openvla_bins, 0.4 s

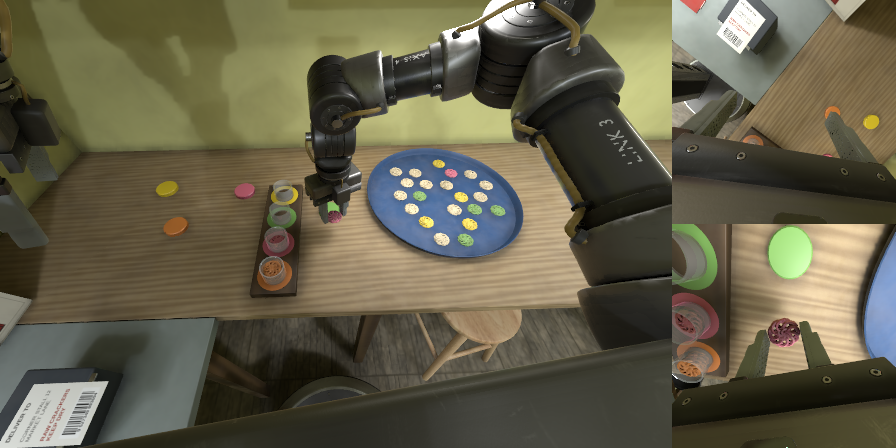R -5 -24 604, 0 62 78, 88 -37 30, 39. L -352 -28 299, -26 71 65, -50 -68 54, 110. Base. Head -9 52. Camera 544, 0 -62 -78

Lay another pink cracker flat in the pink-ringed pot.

58 145 115 128 128 128 83 128 128 128 128 128 128 255 128 128 128 128 128
